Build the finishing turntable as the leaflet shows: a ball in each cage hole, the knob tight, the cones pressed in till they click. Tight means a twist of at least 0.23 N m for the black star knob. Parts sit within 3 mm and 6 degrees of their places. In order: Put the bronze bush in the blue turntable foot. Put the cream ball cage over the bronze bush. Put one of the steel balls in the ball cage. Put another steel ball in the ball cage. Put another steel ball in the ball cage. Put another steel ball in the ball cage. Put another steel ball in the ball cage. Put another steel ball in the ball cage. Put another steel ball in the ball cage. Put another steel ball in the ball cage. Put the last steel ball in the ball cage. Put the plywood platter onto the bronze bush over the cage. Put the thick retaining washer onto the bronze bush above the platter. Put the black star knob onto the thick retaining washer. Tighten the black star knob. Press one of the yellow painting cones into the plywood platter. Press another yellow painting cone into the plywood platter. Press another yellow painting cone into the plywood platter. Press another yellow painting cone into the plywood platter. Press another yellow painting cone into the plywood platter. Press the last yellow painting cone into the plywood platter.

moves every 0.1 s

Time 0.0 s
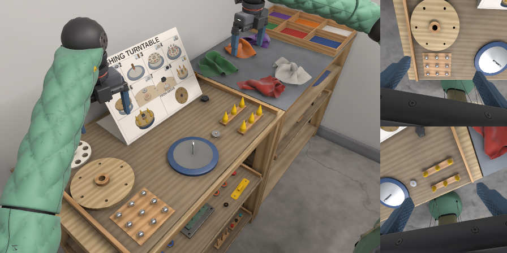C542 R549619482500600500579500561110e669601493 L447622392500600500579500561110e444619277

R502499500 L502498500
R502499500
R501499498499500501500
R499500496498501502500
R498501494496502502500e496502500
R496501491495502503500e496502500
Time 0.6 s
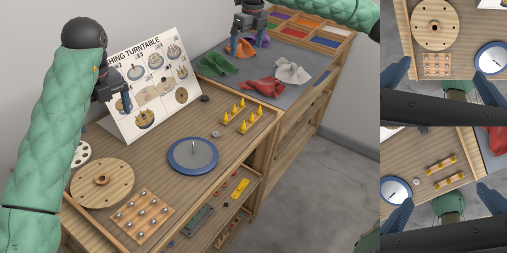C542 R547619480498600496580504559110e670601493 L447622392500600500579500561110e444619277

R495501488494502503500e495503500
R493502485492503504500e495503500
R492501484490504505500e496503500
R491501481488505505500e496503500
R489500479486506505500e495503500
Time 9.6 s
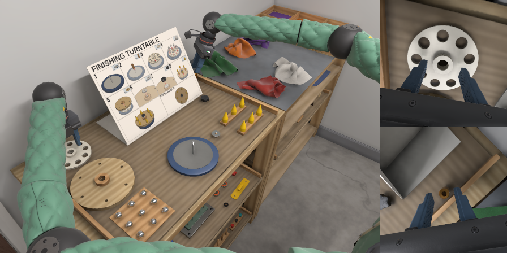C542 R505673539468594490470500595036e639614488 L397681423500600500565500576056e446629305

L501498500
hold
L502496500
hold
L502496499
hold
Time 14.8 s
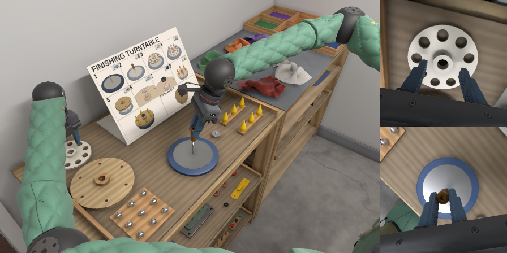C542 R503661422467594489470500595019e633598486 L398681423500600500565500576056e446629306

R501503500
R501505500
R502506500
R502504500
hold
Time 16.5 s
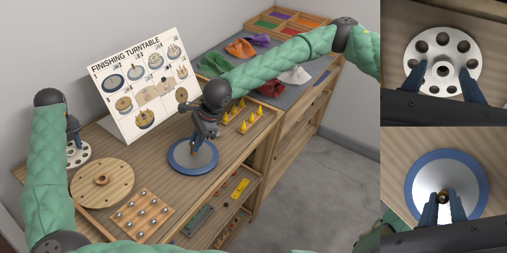C542 R503677422468594490470500595019e631606486 L397686423500600501565499576056e446632306

R501499500500500500512 L501498499500500500460
L502497500500500500460
L502497500500500500461
R502497499
R502489499 L501493499
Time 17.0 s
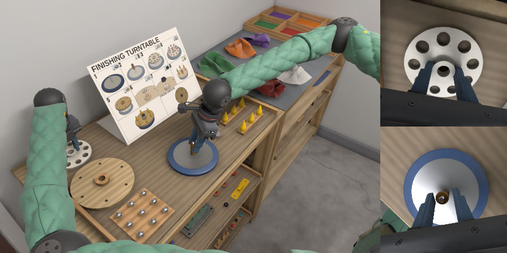C542 R503677422468594490470500595031e631607486 L397686423500600501565499576037e446632306

R501480499 L504487499
R501473499 L517479496
R504469502 L531474492
R513469512501500497500e508486502 L543476489
R523474524502500494517e516484504 L549482488
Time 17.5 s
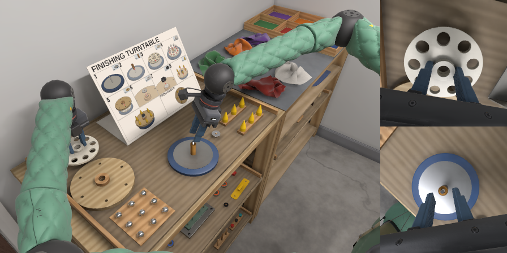C542 R505664424470595490470500595031e634599486 L409677420500600501565499576037e445629298

R531483534502500493500e521490505 L552487490
R535490540502501492500e526493506 L553489491
R536493540502501492500 L552488494
R536494539503500492500 L552489496
R535495539503500491500e523496504 L552489498
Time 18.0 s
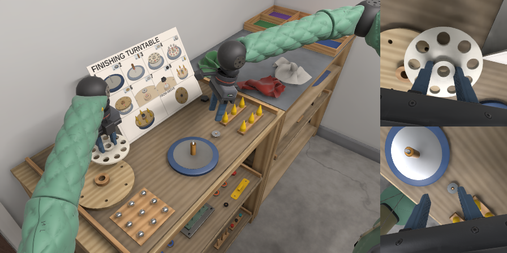C542 R523658445483598495471500596048e651594490 L437671416500600501565499576037e444628290

R535495540503501491500e522495503 L553488500
R536497539503501492500e521497502 L553488502
R536500539503500492500e520500502 L554489505
R527506529502500493500e513503502 L553489506
R518510519502500495500 L553488506
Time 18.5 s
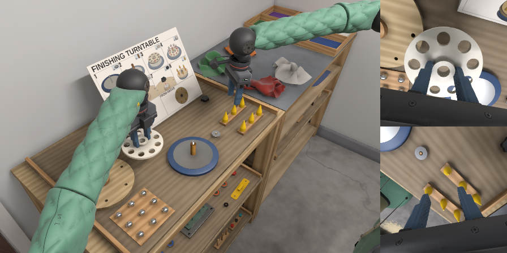C542 R539658464497600499471500596048e665591491 L462666417500600501565499576037e445628294

R509508509 L553489505
L553489505
L554490505
L553492506e505501531
L546500505
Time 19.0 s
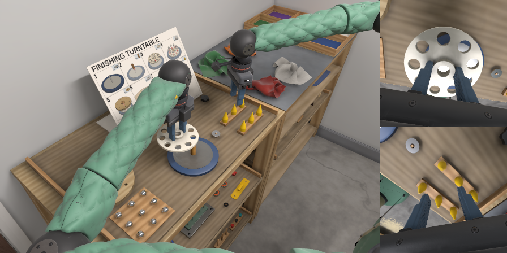C542 R542661467500600500471500596048e666591491 L493661421500600501565499576037e446629306

L539507504500500500500
L522509502
R501499499 L508508501
L501504499
hold
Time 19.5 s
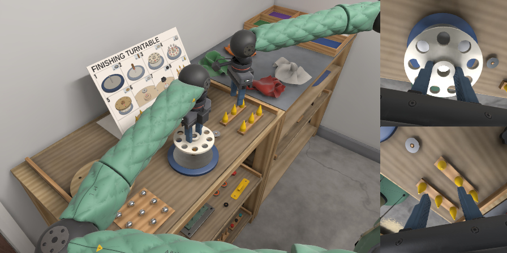C542 R542661467500600500471500596048e666591491 L503666422501600500565499576037e447631311

hold
hold
L500505499
L500512499
L500512499500500501500
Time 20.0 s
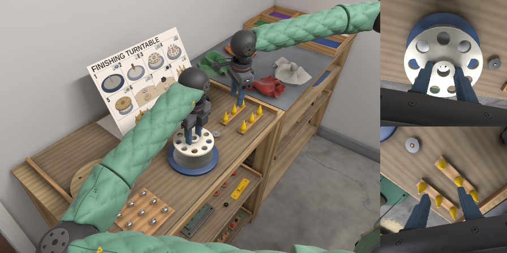C542 R543661467500600500471500596048e666591491 L503669422501600500565499576037e448633311

L500508500
L501504499
hold
hold
L501498500
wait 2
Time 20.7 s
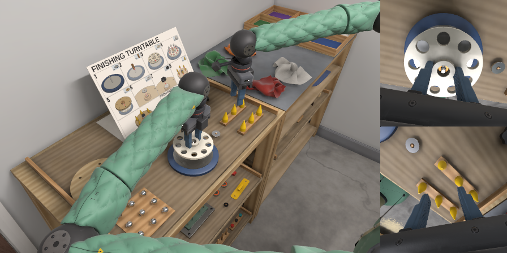C542 R542661467500600500471500596048e666591491 L503671422500600500565500576037e448634310

hold
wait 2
L501508499
L501516499
L501520500
L501518500
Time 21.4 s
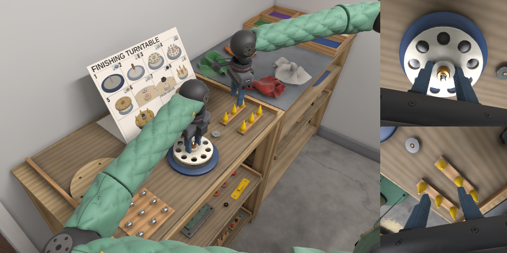C542 R542661467500600500471500596048e666591491 L503679422500600500565500576037e448637310

L501514499
L501508499500500500514
L501503499500500500512
hold
L501499500
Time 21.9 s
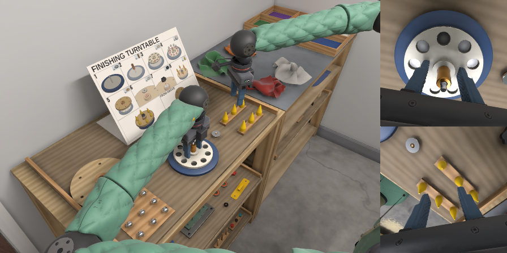C542 R543661467500600500471500596048e666591491 L503682422500600500565500576049e448639309

L501497500
L501489500
L501479499
L501469499
L500462499
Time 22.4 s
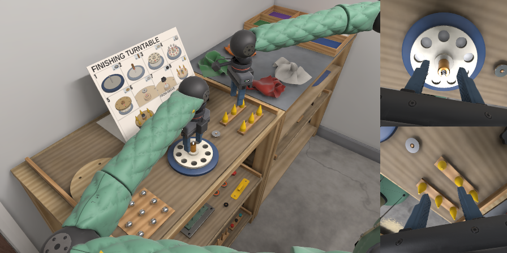C542 R542661467500600500471500596048e666591491 L503673422500600500565500576049e448635310

L496458494
L490461486500500500485
L478473475
L469490466
L464505461
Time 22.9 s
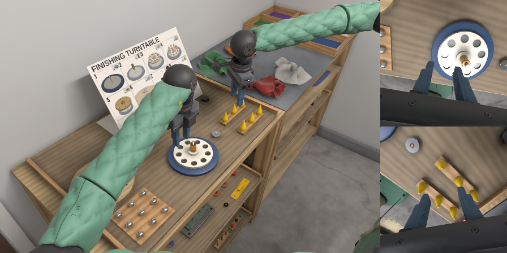C542 R543661467500600500471500596048e666591491 L493660412500600501565500576034e445628298

L466513462e497501452
L466516463e499500453
L466515464
L468517465499500500500
L469520465
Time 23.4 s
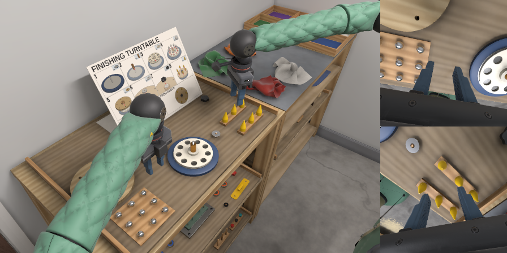C542 R542661467500600500471500596048e666591491 L474669392500600500565500576034e445628270

L473523469
L481525477
L489520487
L497511497
hold
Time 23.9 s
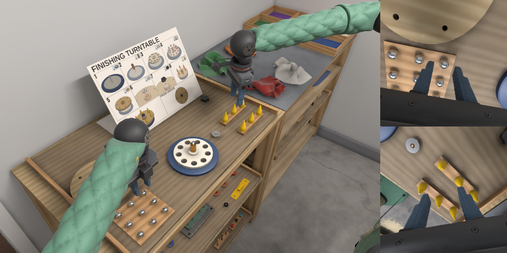C542 R542661467500600500471500596048e666592492 L465680382500600500565500576034e447629257

hold
L502498499
hold
hold
hold
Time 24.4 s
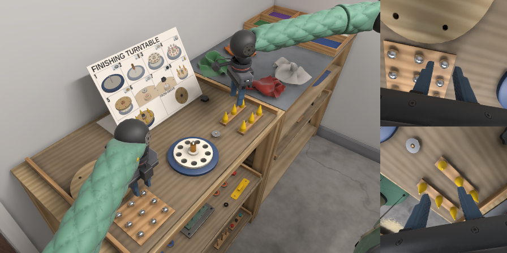C542 R542661467500600500471500596048e666592491 L465680382500600500565500576034e447629257

L502506501
L502513501
L502514500
L501509500
hold
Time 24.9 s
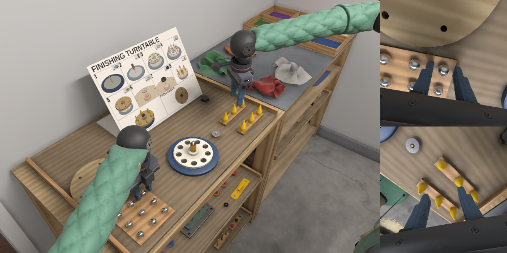C542 R542661467500600500471500596048e666592491 L465686382500600500565500576034e447631257

hold
L501498499500500500466
hold
hold
hold
L502498500
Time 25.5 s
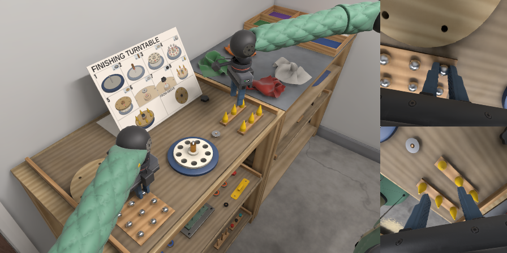C542 R542661467500600500471500596048e666592491 L465686382500600500565500576017e447631257

L502494500
L503488502
L510480515500502500500e495497522
L518475529500503500500
L523479539500504501500
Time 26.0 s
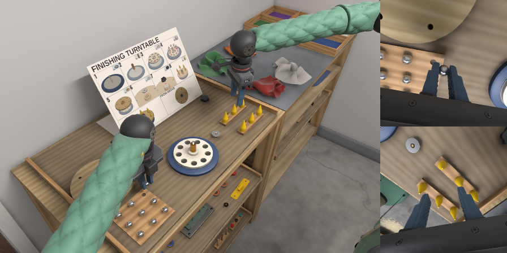C542 R542661467500600500471500596048e666592491 L469679388500600500567500575016e446630265

L527485545500504500500
L528489546500504500500
L528490545500505500500
L529491545501505500500
L529493545501504501500
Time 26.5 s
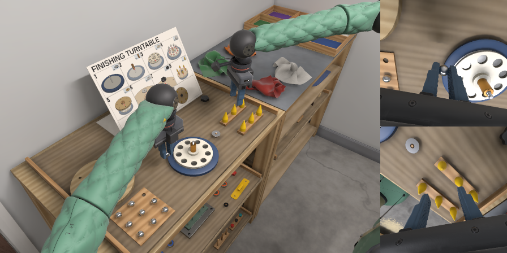C542 R542661467500600500471500596048e666592491 L482674411501600499572500569016e445633294

L526501541500504501500
L521509534500503500500
L512511519501502500500
L505508506
hold
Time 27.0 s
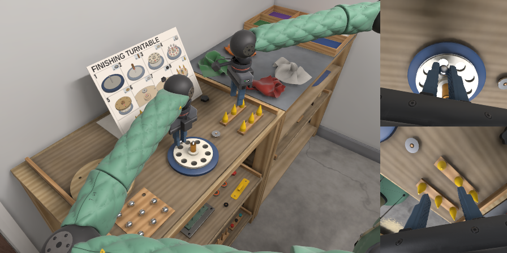C542 R542661467500600500471500596048e666592491 L492677428500600500576500565016e448636310

hold
hold
L501499500
L501500500
L501505500
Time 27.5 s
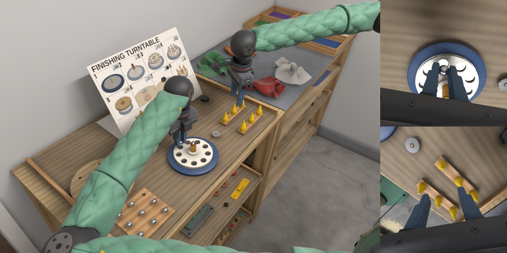C542 R543661467500600500471500596048e666592491 L492678428500600500576500565016e448636310

L501509499
L502509499
L501505499500500500515
L501502499500500500510
hold
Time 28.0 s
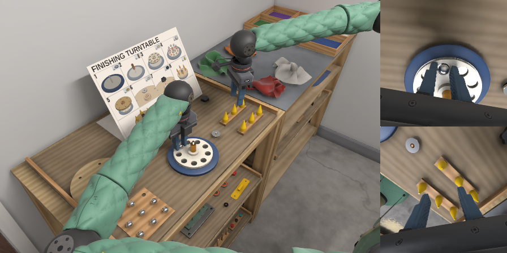C542 R542661467500600500471500596048e666592491 L492682428500600500576500565026e448638310

hold
L501497500
L501491500
L501484497
L497479485
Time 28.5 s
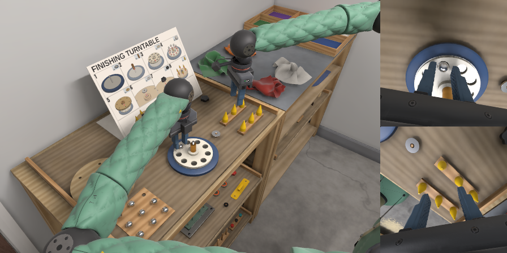C542 R542661467500600500471500596048e666592491 L492679427500600500576500565026e448637310

L491479472500500500507
L487485462
L486492456e495493461
L485497454e496493456
L485498454
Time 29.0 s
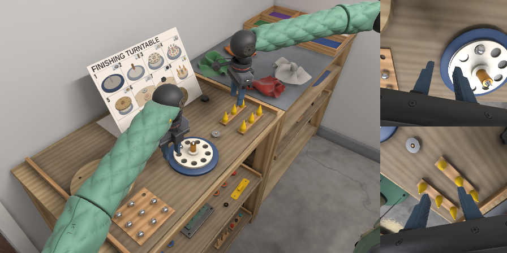C542 R542661467500600500471500596048e666591491 L485673407500600501576500565033e445632288

L486499455
L486499456
L486500455
L486502456
L488508462
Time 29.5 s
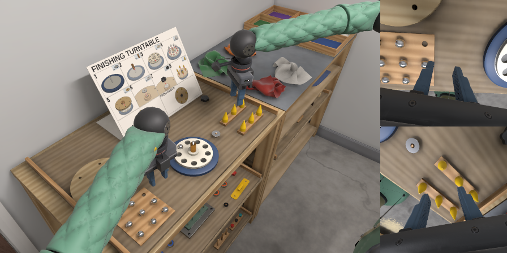C542 R542661467500600500471500596048e666591492 L476674383500600501576499565033e446628261

L491514470
L496513485
L500509495
L502504500
hold
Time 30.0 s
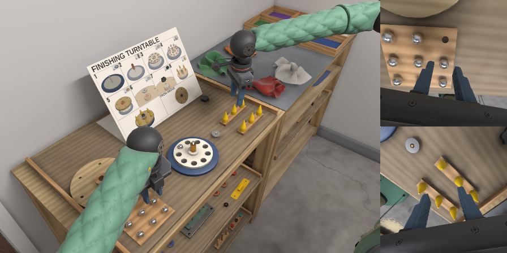C542 R542661467500600500471500596048e666592492 L474680375500600500576500565033e448628251

hold
L501498499
L501499499
L502506500
L502513501
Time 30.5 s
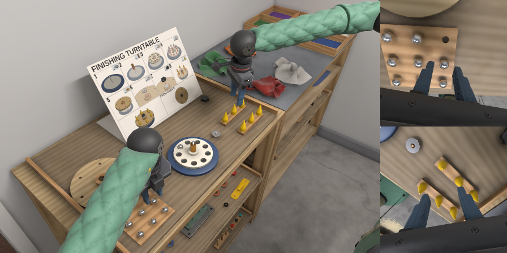C542 R542661467500600500471500596048e666591492 L474681375500600500576500565033e448629251

L502513500
L501509499
hold
L502499500
L502498500500500500466
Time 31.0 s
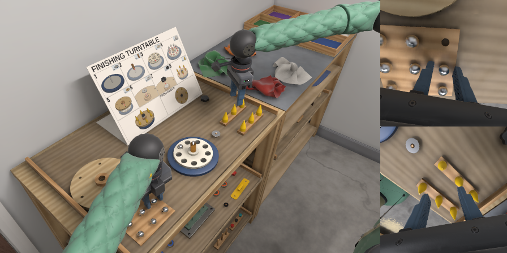C542 R542661467500600500471500596048e666591492 L474686375500600500576500565033e448630251

hold
hold
hold
L501498500
L501494500
L502488502
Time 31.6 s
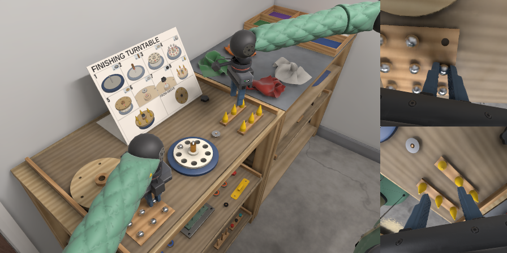C542 R542661467500600500471500596048e666592492 L474686375500600500576500565016e448630251

L507480514
L512476528e492501538
L516480538e492503551
L517485543e493505554
L519488545e496508558
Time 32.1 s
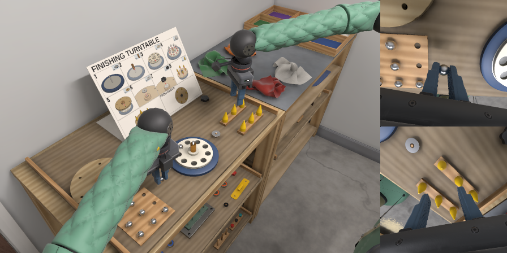C542 R542661467500600500471500596048e666592492 L480676390500600500576500565016e445630270

L519490545e498508557
L519491546
L519493545
L517501540
L513508531
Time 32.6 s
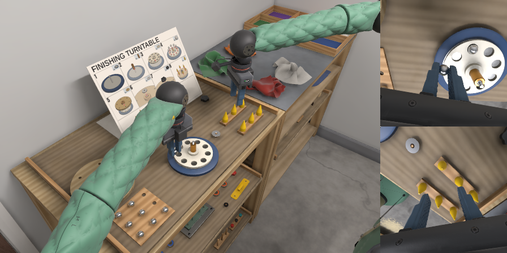C542 R542661467500600500471500596048e666591491 L489674414500600500576500565016e446633297

L508510518
L504508506
hold
L501500498
hold
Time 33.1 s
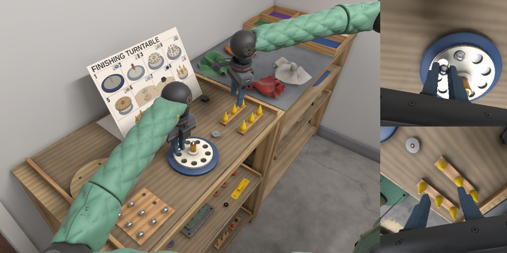C542 R542661467500600500471500596048e666591491 L491678419500600500576500565016e446635302

hold
L501505500
L501510499
L501509499
L501505499500500501515
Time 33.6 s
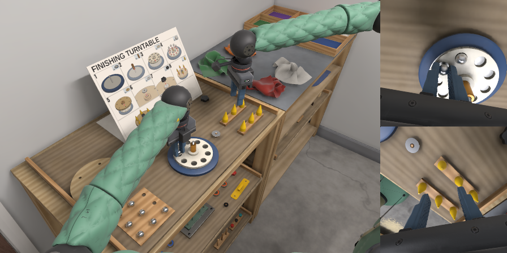C542 R542661467500600500471500596048e666592491 L491681419500600500576500565016e447637302

L501501500500500501510
hold
hold
L501499499
hold
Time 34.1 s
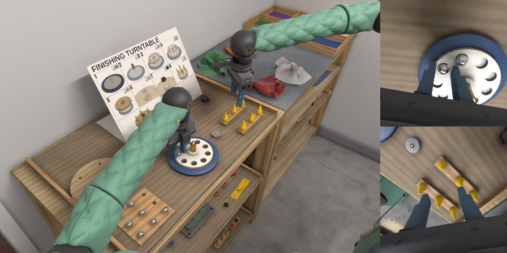C542 R542661467500600500471500596048e666591491 L491682419500600500576500565026e447637302

L502497499
L502490500
L501483497
L498478483
L495478467500500500507
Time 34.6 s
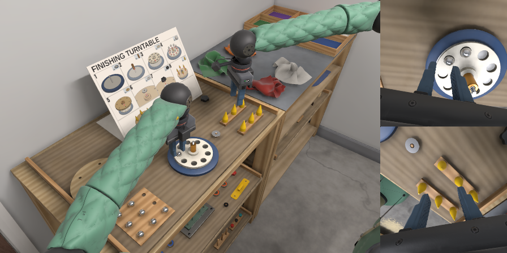C542 R542661467500600500471500596048e666591491 L490675414500600500576500565026e446635299

L494484455
L493492448
L492497446
L492499447
L492501447
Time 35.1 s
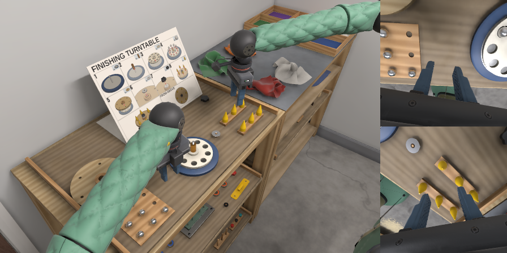C542 R542661467500600500471500596048e666592491 L485673386500600501576500565033e445630270

L493503449
L494510455
L495515463
L498514480
L500510493e501500498
